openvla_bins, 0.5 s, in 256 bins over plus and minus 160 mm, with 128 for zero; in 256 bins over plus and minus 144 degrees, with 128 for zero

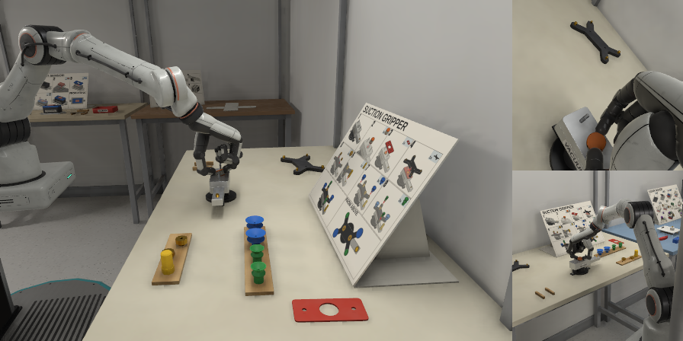R -102 12 1031, 2 95 32, 84 -19 50, 9, tips 24 44 154, 25 87 156, 9 61 93, -14 58 83, -30 58 75. Base. Camera 1253, -2 -95 -31

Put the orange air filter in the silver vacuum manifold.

127 120 126 128 128 128 0 128 128 128 128 128 128 128 131 125 128 129 127 127 129 126 128 128 128
